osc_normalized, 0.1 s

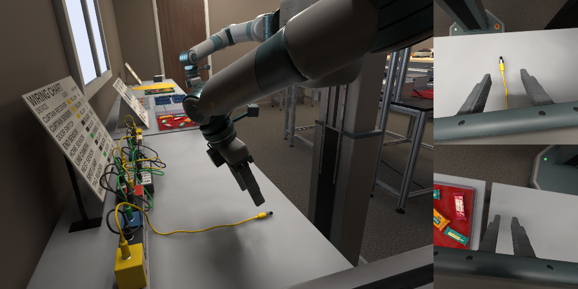R 363 -496 128, -17 0 -99, 0 100 0, 24. L 413 316 99, -40 -5 -91, -10 99 -1, 64. Base. Camera 624 841 447, -22 -90 -36, -96 26 -6

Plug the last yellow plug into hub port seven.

[0.000, 0.000, 0.000, 0.000, 0.000, 0.000, 0.62, -0.039, -0.022, -0.066, -0.009, 0.093, 0.003, 0.00, 0.000, 0.000, 0.000]
